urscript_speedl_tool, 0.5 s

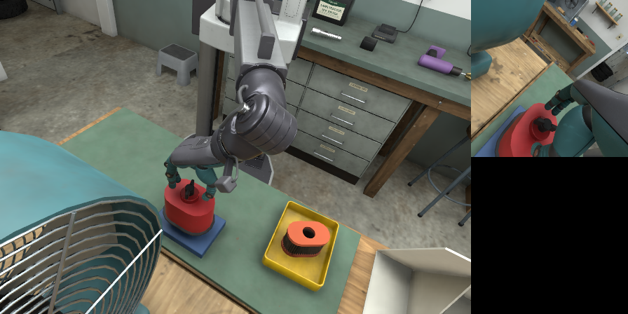R -29 455 352, 0 100 0, -90 0 43, 55, tips 15 13 122, 24 83 123, 6 83 123, -9 31 78, -18 32 70. Camera 610, 9 71 70, 99 -13 0

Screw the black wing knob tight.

speedl(in_tool([0.001, 0.002, 0.002, 0.00, -0.01, -1.01]), a=5)
rq_move(104)
set_thumb([0.000, 0.000, 0.000])
set_index([0.000, 0.000, 0.000])
set_middle([0.000, 0.000, 0.000])
set_ring([0.000, 0.000, 0.000])
set_little([0.000, 0.000, 0.000])
